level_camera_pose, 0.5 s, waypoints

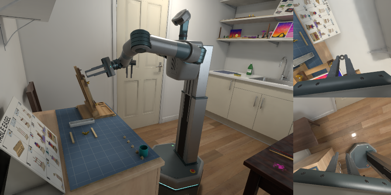R -159 308 1599, 0 100 0, 100 0 4, 30. L -368 195 1039, -82 28 -50, -37 -93 8, 21. Base. Camera 1324, 2 31 95, 100 -5 0
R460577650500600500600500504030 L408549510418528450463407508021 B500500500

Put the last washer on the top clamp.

R460577649 L397544538418528450464407508000 B501500500
